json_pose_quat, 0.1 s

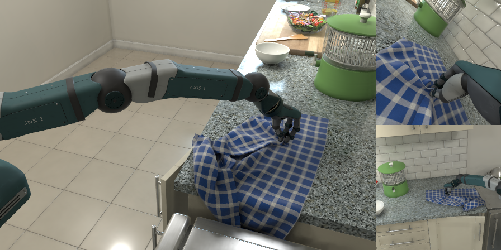R 582 -635 930, 6 -8 -99, 62 -78 10, 0, tips 16 38 124, 21 50 125, 5 49 125. Camera -310 -640 1523, 79 27 -55, 33 -94 1
{"arm": {"position": [0.582, -0.635, 0.930], "rotation": [0.048, 0.943, 0.329, 0.016], "gripper": 0.000, "thumb": [0.016, 0.038, 0.124], "index": [0.021, 0.050, 0.125], "middle": [0.005, 0.049, 0.125]}}

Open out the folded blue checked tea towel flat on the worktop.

{"arm": {"position": [0.602, -0.637, 0.924], "rotation": [0.082, 0.938, 0.336, 0.030], "thumb": [0.021, 0.079, 0.101], "index": [0.018, 0.022, 0.109], "middle": [0.005, 0.035, 0.117]}}
